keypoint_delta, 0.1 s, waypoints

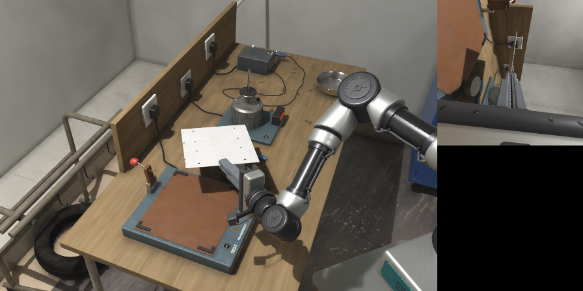R 21 806 870, -47 14 87, -2 -99 15, 1. Camera 966, 0 65 76, 100 -1 0

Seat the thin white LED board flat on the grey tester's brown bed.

R402509414557505520559515520
